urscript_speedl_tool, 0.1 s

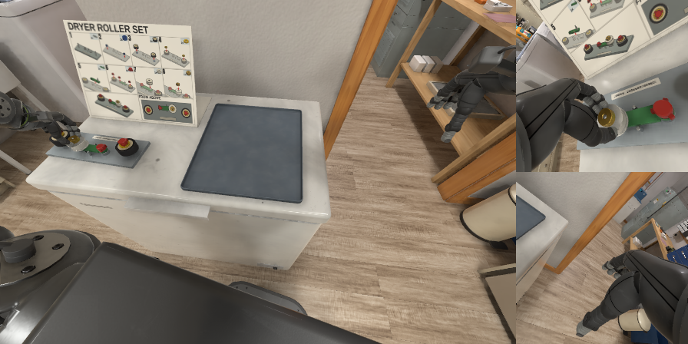R 337 226 288, 0 100 0, 30 0 95, 81, tips 13 -10 103, 18 89 104, 3 89 105, -11 90 102, -24 88 86. L -558 405 421, 1 100 -3, 24 -3 -97, 31, tips 14 -19 104, 20 -62 105, 5 -62 105, -8 -34 50, -18 -33 45. Base. Camera 1319, 0 81 59, 100 0 0

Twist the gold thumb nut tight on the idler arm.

speedl(in_tool([0.000, 0.000, 0.000, 0.00, 0.00, 0.00]), a=5) # right
rq_move(0) # right
set_thumb([0.000, 0.000, 0.000]) # right
set_index([0.000, 0.000, 0.000]) # right
set_middle([0.000, 0.000, 0.000]) # right
set_ring([0.000, 0.000, 0.000]) # right
set_little([0.000, 0.000, 0.000]) # right
speedl(in_tool([0.001, -0.002, -0.005, 0.04, -0.01, -1.97]), a=5) # left
rq_move(154) # left
set_thumb([0.001, -0.011, 0.000]) # left
set_index([0.004, 0.018, 0.000]) # left
set_middle([0.004, 0.011, 0.000]) # left
set_ring([0.000, 0.008, 0.017]) # left
set_little([-0.001, 0.000, 0.016]) # left
set_base([0.000, 0.000, 0.00])
